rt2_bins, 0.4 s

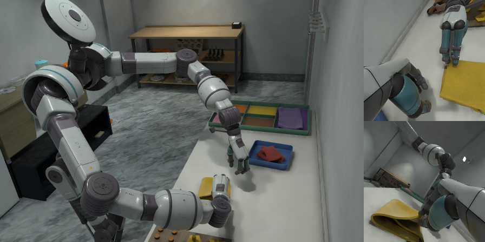R 709 -124 69, 3 70 -71, 2 71 70, 0, tips 21 44 155, 30 64 156, 6 62 156. L 761 10 94, -17 17 -97, -68 69 24, 29, tips 21 -34 153, 30 -83 154, 6 -83 155. Base. Camera 842 -1306 1024, -21 87 -45, 98 20 -7

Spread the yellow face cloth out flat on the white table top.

0 128 128 139 128 128 128 255 131 149 118 127 113 121 129 119 123 128 128 128 128 128 128 192 128 128 128 128 128 128 128 128 128 128 128 128
